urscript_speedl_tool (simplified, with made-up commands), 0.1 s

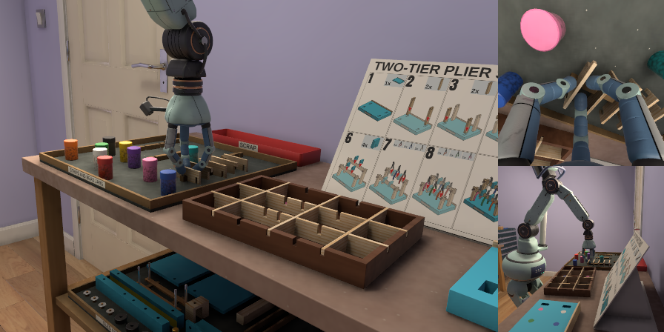R -118 245 891, 0 100 0, 68 0 73, 17, tips 0 -16 147, 14 8 147, -15 8 147. Base. Camera 280, 1 26 97, 100 -4 0

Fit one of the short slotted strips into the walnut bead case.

speedl(in_tool([0.000, 0.000, 0.000, 0.00, 0.00, 0.00]), a=5)
rq_move(242)
set_thumb([0.000, 0.015, 0.000])
set_index([-0.014, -0.009, 0.000])
set_middle([0.012, 0.000, 0.000])
set_base([0.000, 0.000, 0.00])
